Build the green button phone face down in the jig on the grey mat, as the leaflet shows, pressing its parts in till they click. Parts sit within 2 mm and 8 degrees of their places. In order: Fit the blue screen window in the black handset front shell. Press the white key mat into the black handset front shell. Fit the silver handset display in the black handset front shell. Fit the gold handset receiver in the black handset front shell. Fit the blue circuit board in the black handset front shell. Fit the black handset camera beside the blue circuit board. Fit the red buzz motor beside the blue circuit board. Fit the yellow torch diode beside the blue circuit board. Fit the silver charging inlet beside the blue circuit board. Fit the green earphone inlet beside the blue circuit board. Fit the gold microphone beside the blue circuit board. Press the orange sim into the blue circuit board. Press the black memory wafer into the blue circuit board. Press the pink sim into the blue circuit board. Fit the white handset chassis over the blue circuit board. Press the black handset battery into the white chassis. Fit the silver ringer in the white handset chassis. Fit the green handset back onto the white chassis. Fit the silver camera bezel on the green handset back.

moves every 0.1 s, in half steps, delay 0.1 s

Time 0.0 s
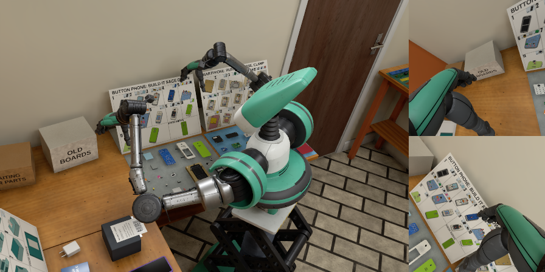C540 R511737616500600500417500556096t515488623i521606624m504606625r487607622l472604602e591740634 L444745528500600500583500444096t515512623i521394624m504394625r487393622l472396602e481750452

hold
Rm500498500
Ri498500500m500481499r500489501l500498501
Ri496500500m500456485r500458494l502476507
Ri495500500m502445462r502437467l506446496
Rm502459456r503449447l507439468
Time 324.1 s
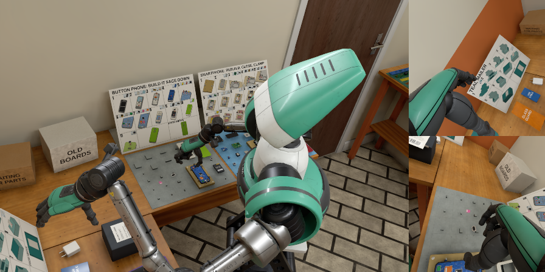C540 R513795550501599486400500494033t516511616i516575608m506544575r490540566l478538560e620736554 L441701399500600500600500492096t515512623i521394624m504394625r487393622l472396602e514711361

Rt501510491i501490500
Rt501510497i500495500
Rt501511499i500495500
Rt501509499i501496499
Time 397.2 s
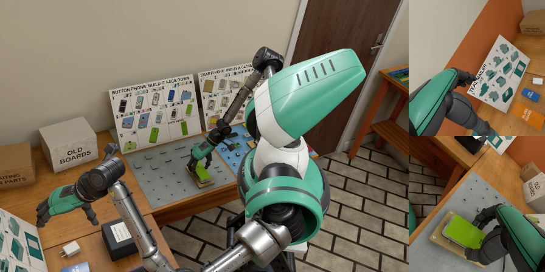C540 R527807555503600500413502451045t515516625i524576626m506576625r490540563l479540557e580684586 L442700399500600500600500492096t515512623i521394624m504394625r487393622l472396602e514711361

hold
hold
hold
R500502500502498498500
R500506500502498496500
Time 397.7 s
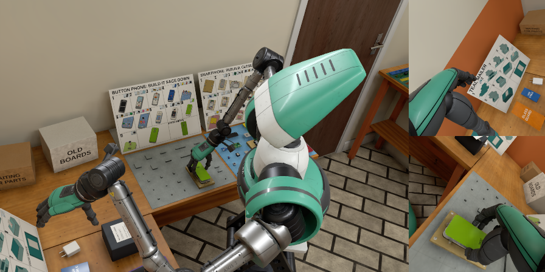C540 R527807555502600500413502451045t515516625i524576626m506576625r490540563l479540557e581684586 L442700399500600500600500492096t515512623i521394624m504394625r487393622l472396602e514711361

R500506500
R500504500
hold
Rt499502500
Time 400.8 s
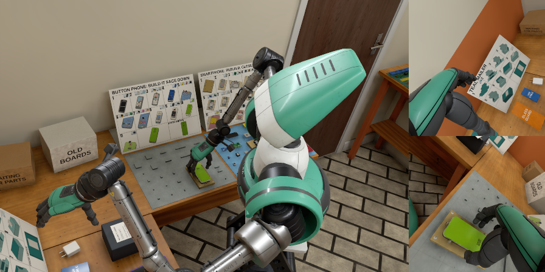C540 R527807555504600501413504451056t515511624i524582626m506582626r490540566l478539560e581684586 L442700399500600500600500492096t515512623i521394624m504394625r487393622l472396602e514711361

R498490504494504500500
R498480504486504499500e478474496
R500474502482504497500e474468496
R502476498482504495500
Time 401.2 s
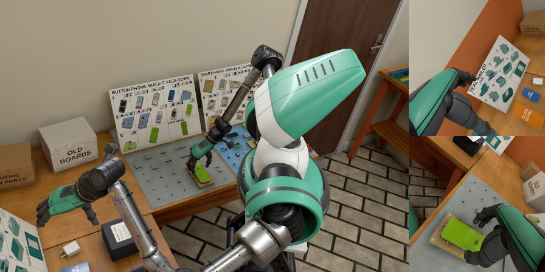C540 R527804555505600493412501452056t515511624i524582626m506582626r490540566l478539560e577680586 L442701399500600500600500492096t515512623i521394624m504394625r487393622l472396602e514711361

R500482498488502497500
hold
hold
hold
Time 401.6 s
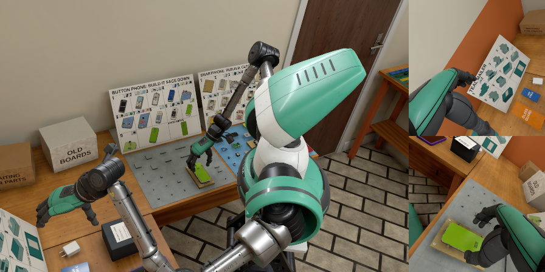C540 R527802555506599488412500453056t515511624i524582626m506582626r490540566l478539560e575678585 L442700399500600500600500492096t515512623i521394624m504394625r487393622l472396602e514711361

hold
Rt500498501i499504501m500496498
Rt500491501i496511501m499479488
Rt500483500i494517499m499466470
Rt500481498i494515498m500470460
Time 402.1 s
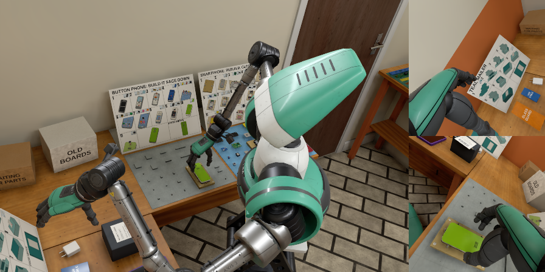C540 R527802555506599488412500453059t515505625i522590627m506568618r490540566l478539560e575678585 L441700399500600500600500492096t515512623i521394624m504394625r487393622l472396602e514711361

Rt501485498i495512497m501483463
Ri497507498
hold
Rm500500497
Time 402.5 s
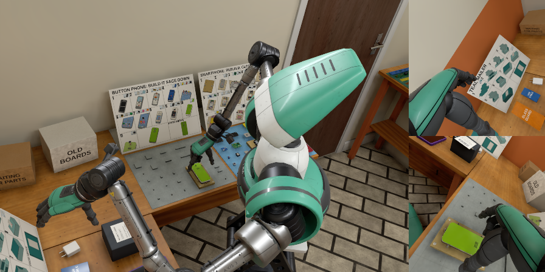C540 R527802555506599488412500453072t516487623i515606623m506543575r490540566l478539560e575678585 L442700399500600500600500492096t515512623i521394624m504394625r487393622l472396602e514710361

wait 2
Rt499502501i499494502
R500498502500502500500t499507502i499486502
Rt500512501i500483498
R500498500500502502500t500512501
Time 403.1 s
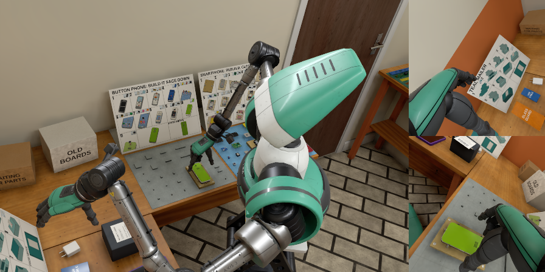C540 R527802555506599488411500454059t515494625i515592625m506544574r490540566l478539560e575677585 L442700399500600500600500492096t515512623i521394624m504394625r487393622l472396602e514711361

R500498500t500510499i500491489
R500496500t500508495i501490485
R500496500498502500500t500510488i501489487
Rt501511484i502490493
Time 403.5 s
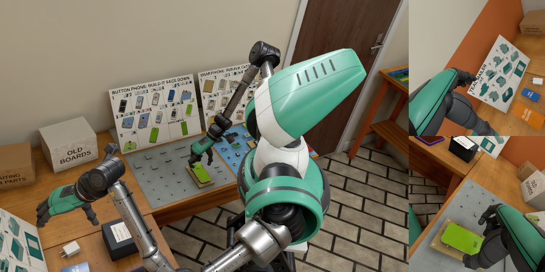C540 R527801555505599488411499455038t515508620i516578610m506544574r490540566l478539560e575677585 L442700399500600500600500492096t515512623i521394624m504394625r487393622l472396602e514710361

Rt501510486i501490498
R500498500500500502500t501511493i501489500
R500496500500502502500t501511497i501489500
Rt501512499i501495500
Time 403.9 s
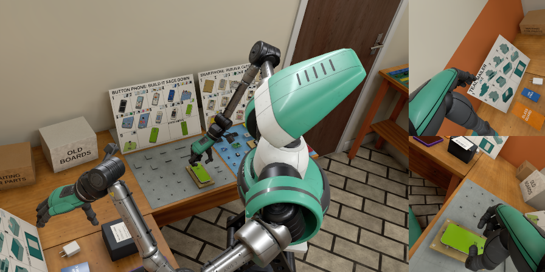C540 R527801555504599487410498456018t517522607i517565608m506544574r490540566l478539560e576677585 L441700399500600500600500492096t515512623i521394624m504394625r487393622l472396602e514711361

R502498500i501496500
Rt500505500i500498500
R500506502t500501500
R500514502t500499499i501494498m500500499r500500499l501500499
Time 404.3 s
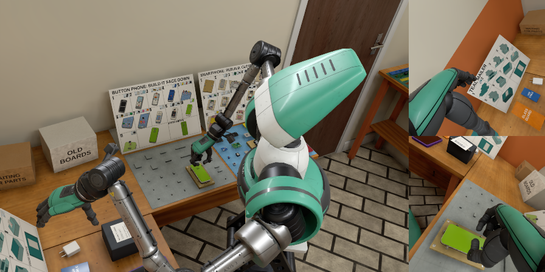C540 R527801555504599487410498456007t517530606i518561608m506544574r490540566l478539560e576677585 L442700399500600500600500492096t515512623i521394624m504394625r487393622l472396602e514710361

R500518500t500499500i500499500m501500500r499500500l501500500
R500518498t500502500i500499500m500500501
R500518500t501507498i501497498m500500499r500500499l500500499
R500518500t500501500i500502500m499500500r501500500l500501500
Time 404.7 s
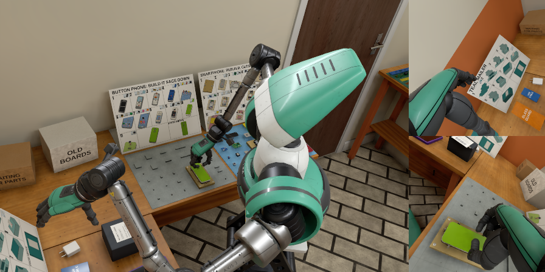C540 R527805555504599487410498456004t517532606i519559607m506543574r490540566l479539559e577681586 L442700399500600500600500492096t515512623i521394624m504394625r487393622l472396602e514711361

R500518500t500501500l500500501
R500518500i499503501m500500501r500500501l500500501
R502518500
R500518500
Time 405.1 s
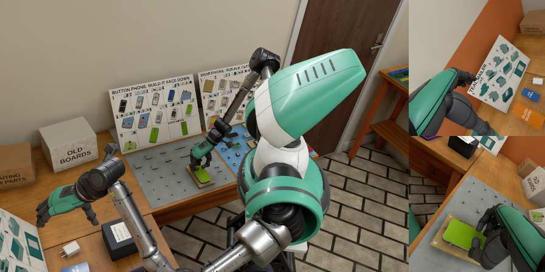C540 R527809555504599487410498456004t518533606i518561608m506543574r490540566l479539560e578686587 L441700399500600500600500492096t515512623i521394624m504394625r487393622l472396602e514711361

R500518502
R500518500
R500514500
R500508500
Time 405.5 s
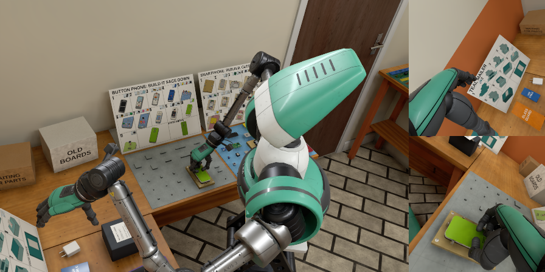C540 R527812555504599487410498456004t518533606i518561607m506543574r490540566l479539560e578690587 L442700399500600500600500492096t515512623i521394624m504394625r487393622l472396602e514711361

R500506500t500500501
R500508500
hold
R500506500500502500500i500501501
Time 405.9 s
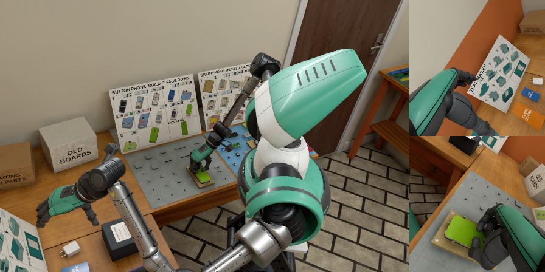C540 R527813555504599487410498456004t518533605i518560607m506543574r490540566l479539560e579690587 L442700399500600500600500492096t515512623i521394624m504394625r487393622l472396602e514710361

R500500500
R502494500i499501501
R500488500t499499502i499501501
R500484500t500500501
